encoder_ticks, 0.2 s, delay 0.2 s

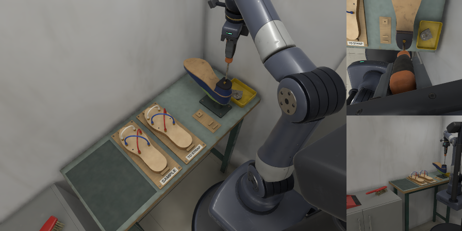R joints 29 11 63 0 106 -48, 385 -179 338, 0 0 -100, 33 -94 0, 29. Torso joints 427. Base. Camera 56 363 884, 43 -35 -83, -70 -71 -7
2375,2173,2761,2046,3259,1502,29,427,0,0,2048

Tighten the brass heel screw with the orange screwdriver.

2377,2176,2757,2046,3259,978,0,427,0,0,2048
